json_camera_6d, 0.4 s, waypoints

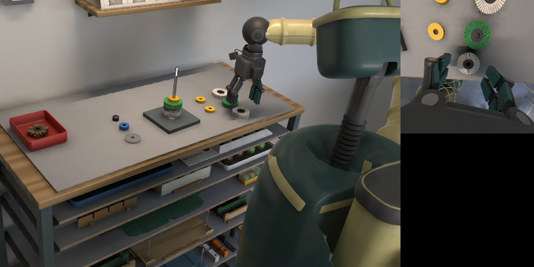R 141 -113 1538, -13 85 52, 88 -14 44, 76. Camera 756, 12 -85 -52
{"arm": {"position": [0.141, -0.113, 1.538], "rotation": [-0.449, -0.513, 0.731, 0.885, -0.141, 0.445], "gripper": 0.076}}

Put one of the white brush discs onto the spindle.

{"arm": {"position": [0.137, -0.085, 1.558], "rotation": [-0.450, -0.515, 0.730, 0.884, -0.143, 0.444], "gripper": 0.076}}
